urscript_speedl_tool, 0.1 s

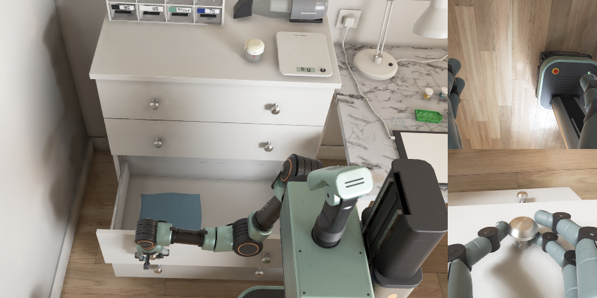R -181 1583 813, 0 99 17, -100 0 0, 21, tips 0 -22 145, 12 21 146, -12 11 147. L -77 1153 222, 0 100 0, 1 0 100, 126, tips 0 75 145, 12 -74 147, -12 -74 147. Camera 2006, 3 77 64, 100 -4 0

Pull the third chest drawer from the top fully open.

speedl(in_tool([0.027, -0.003, -0.004, 0.00, 0.00, 0.00]), a=5) # right
rq_move(242) # right
set_thumb([0.000, 0.000, 0.000]) # right
set_index([0.000, 0.000, 0.000]) # right
set_middle([0.000, 0.000, 0.000]) # right
speedl(in_tool([0.000, 0.000, 0.000, 0.00, 0.00, 0.00]), a=5) # left
rq_move(0) # left
set_thumb([0.000, 0.000, 0.000]) # left
set_index([0.000, 0.000, 0.000]) # left
set_middle([0.000, 0.000, 0.000]) # left
